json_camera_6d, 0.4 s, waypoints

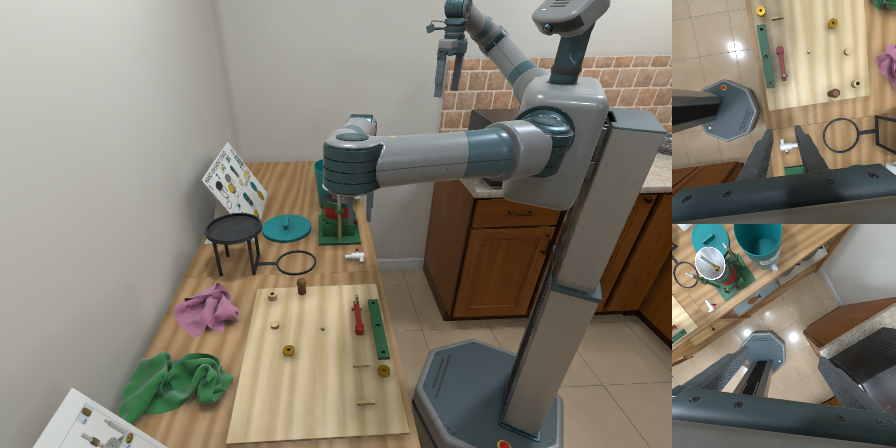R 395 -477 1303, 1 86 51, 63 -40 66, 128. L 70 -20 1077, 1 90 44, -100 3 -4, 41. Base. Camera 771, -1 -86 -51
{"right": {"position": [0.395, -0.477, 1.303], "rotation": [-0.775, -0.315, 0.547, 0.631, -0.402, 0.663], "gripper": 0.128}, "left": {"position": [0.070, -0.020, 1.077], "rotation": [0.047, 0.443, -0.895, -0.999, 0.030, -0.037], "gripper": 0.041}, "base": [0.000, 0.000, 0.000]}

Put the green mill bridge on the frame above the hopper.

{"right": {"position": [0.395, -0.476, 1.303], "rotation": [-0.775, -0.315, 0.547, 0.631, -0.403, 0.663], "gripper": 0.128}, "left": {"position": [0.101, 0.139, 0.999], "rotation": [0.055, 0.484, -0.873, -0.998, 0.036, -0.042], "gripper": 0.041}, "base": [0.000, 0.000, 0.000]}
